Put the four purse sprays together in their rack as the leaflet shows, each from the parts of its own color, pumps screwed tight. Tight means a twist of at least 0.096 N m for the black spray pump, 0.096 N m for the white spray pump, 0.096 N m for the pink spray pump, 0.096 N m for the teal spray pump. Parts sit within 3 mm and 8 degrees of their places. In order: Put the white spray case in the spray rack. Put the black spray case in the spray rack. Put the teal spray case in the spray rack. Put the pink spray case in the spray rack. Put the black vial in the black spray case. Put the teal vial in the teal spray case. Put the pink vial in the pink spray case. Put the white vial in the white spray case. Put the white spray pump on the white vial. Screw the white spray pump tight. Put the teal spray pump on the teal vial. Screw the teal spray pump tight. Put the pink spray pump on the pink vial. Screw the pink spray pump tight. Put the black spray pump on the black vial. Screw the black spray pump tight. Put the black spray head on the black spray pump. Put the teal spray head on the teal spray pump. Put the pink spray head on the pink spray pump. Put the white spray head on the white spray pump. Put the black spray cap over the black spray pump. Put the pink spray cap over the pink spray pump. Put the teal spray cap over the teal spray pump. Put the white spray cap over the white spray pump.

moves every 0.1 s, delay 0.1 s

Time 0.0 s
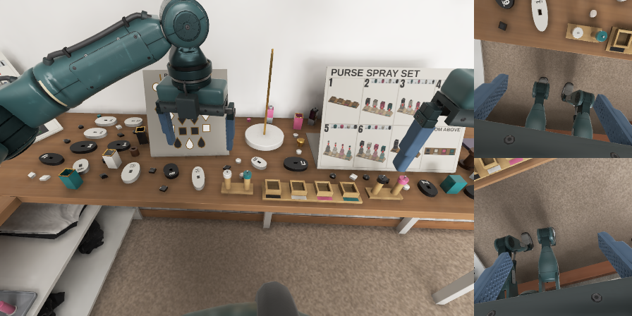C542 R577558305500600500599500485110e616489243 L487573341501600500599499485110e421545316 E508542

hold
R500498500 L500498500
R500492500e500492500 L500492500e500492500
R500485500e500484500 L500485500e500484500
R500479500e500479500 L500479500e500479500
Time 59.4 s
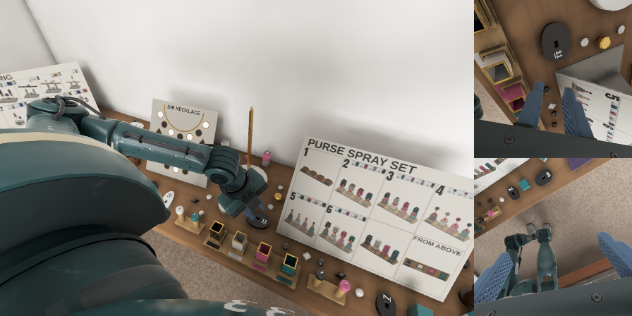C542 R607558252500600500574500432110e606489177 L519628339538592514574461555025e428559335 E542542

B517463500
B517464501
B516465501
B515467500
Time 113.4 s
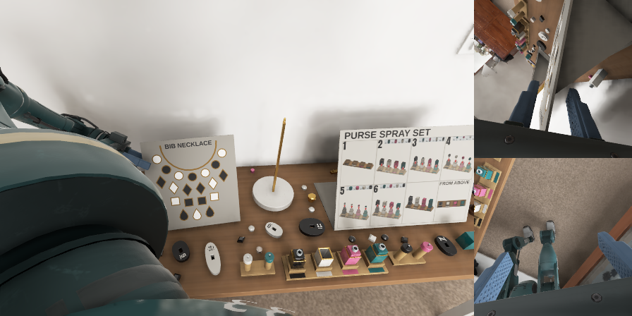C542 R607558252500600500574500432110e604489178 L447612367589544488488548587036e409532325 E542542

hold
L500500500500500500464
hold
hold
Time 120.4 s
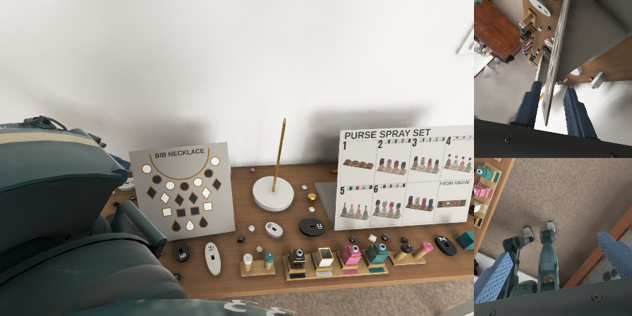C542 R607558252500600500574500432110e604488178 L433607359589544489487548587030e393546300 E542542

hold
hold
hold
L495486494503504505495e496495490
L491472487506509510500
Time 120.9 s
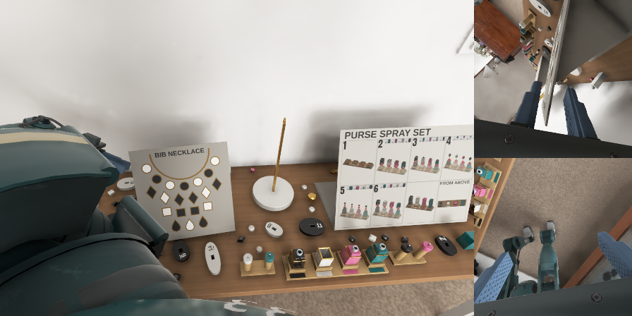C542 R607558252500600500574500432110e604489178 L433607359589544489487548587030e393549298 E542542

L492465485507510513500
L497464488507510514500
L507467494507511514500
L517471500507511513500
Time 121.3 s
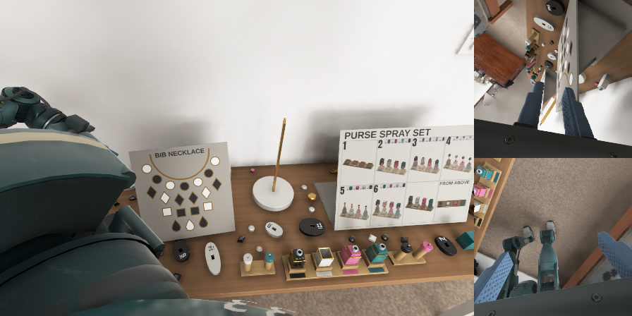C542 R607558252500600500574500432110e604489178 L430591353575564482492535593025e390539289 E542542

L525479507507510513500
L530487513508510513500
L533493516508511513500e507500525
L532497518508511513500
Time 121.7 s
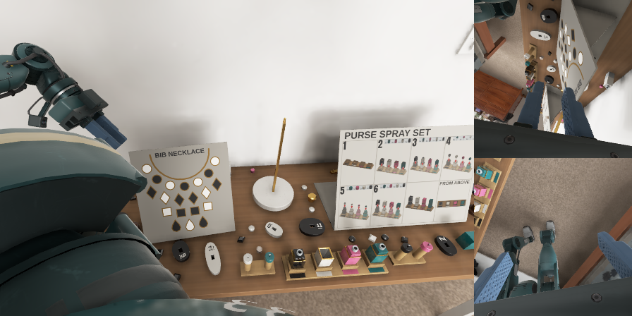C542 R607558252500600500574500432110e604488178 L441583356557580480502523597025e392537296 E542542

L531499519508510513500
L530502519508510513500
L529503519508511513500
L528504520509511513500
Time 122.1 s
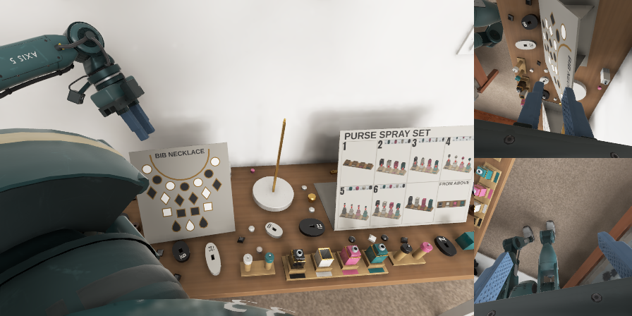C542 R607558252500600500574500432110e604489178 L453583363539590483512514598025e396537307 E542542

L528505520509511513500
L527506520508510512500
L526507521508510512500
L526508521509511513500
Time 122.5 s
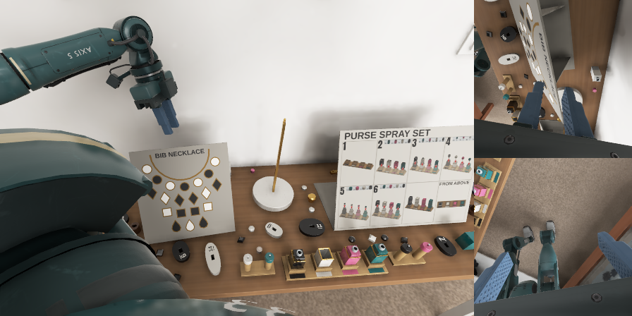C542 R607558252500600500574500432110e604489178 L466585372519598490526505596025e406539322 E542542

L525508521509511513500
L524509520509511513500
L524510520509511513500
L523511520509511513500
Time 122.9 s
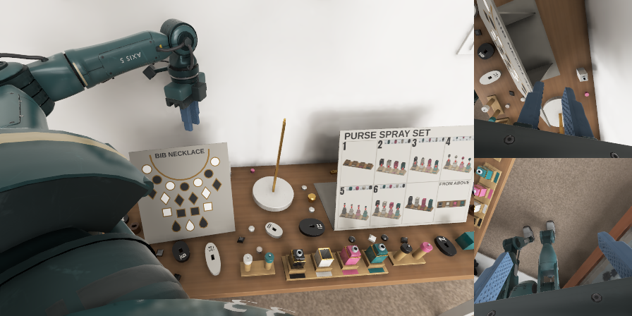C542 R607558252500600500574500432110e604489178 L478589382496600503543499590025e423544337 E542542

L522512520508511513500
L522513520508511513500
L521515520509512513500
L519518518508512512500
